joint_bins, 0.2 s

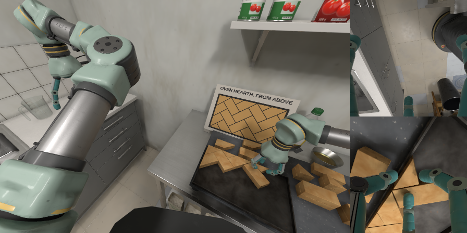R joints 99 57 -114 107 -116 86 43, 462 -331 102, 0 0 -100, -95 33 0, 39, tips 0 -27 147, 23 13 147, -25 14 146. L joints 112 -10 83 80 -63 -130 63, 485 433 379, 0 0 -100, 0 -100 0, 142, tips 0 82 147, 71 -41 147, -71 -41 147. Torso joints 479. Base. Camera 112 11 626, 77 11 -63, 14 -99 0

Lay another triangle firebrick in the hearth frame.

133 128 129 130 129 133 126 68 128 128 128 128 128 128 129 127 128 128 128 128 128 128 128 128 255 128 128 128 128 128 128 128 128 128 128 128 128 128
